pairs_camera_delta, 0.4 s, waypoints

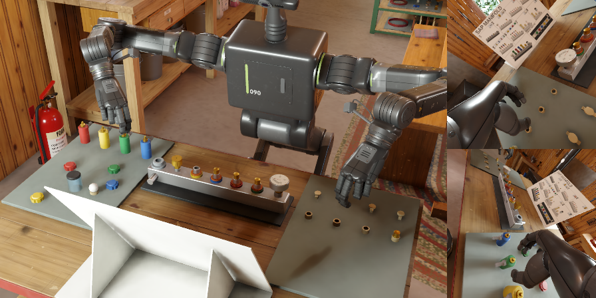R -291 -68 1536, 1 83 55, 46 49 -74, 43, tips 15 18 124, 24 75 125, 6 75 125, -10 40 66, -22 39 59. L 296 110 1264, 0 83 56, 70 -39 59, 30, tips 15 -24 125, 23 -69 125, 6 -70 125, -10 -40 66, -22 -39 59. Base. Camera 896, 0 -83 -56

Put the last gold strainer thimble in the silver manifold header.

R: position x=+0 y=+0 z=+0 rotation rx=+0.1 ry=+0.0 rz=+0.0 thumb thumb_x=+0 thumb_y=-1 thumb_z=+0 index index_x=+0 index_y=+0 index_z=+0 middle middle_x=+0 middle_y=+0 middle_z=+0 little little_x=+0 little_y=+0 little_z=+0 | L: position x=+101 y=+46 z=-22 rotation rx=-0.1 ry=+0.1 rz=-0.3 thumb thumb_x=+0 thumb_y=+0 thumb_z=+0 ring ring_x=+0 ring_y=+0 ring_z=+0 little little_x=+0 little_y=+0 little_z=+0 | base forward=+0 left=+0 turn_left=+0.0
